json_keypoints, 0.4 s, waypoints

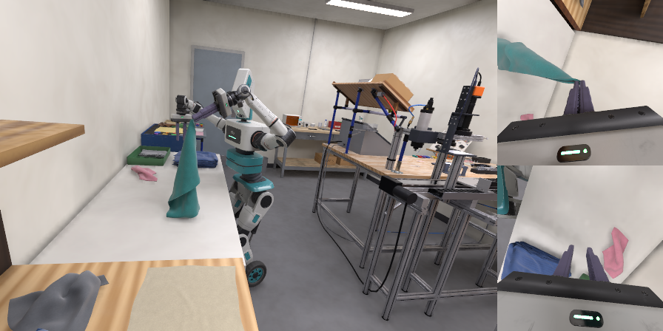R 440 -197 1093, 0 0 -100, 100 0 0, 32. L 556 380 1312, 86 -11 -50, 51 33 79, 3. Base. Camera 964 1470 1455, -53 -80 -29, -85 52 9
{"right": {"points": [440.0, -197.1, 1213.0, 413.9, -197.2, 1093.0, 466.1, -197.0, 1093.0]}, "left": {"points": [453.4, 393.5, 1372.6, 561.9, 384.2, 1321.0, 550.4, 376.7, 1303.1]}, "base": [0.0, 0.0, 0.000]}

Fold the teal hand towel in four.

{"right": {"points": [439.9, -197.2, 1213.0, 413.8, -197.2, 1093.0, 466.0, -197.1, 1093.0]}, "left": {"points": [453.3, 393.4, 1372.8, 561.3, 383.7, 1320.4, 551.1, 377.0, 1304.4]}}
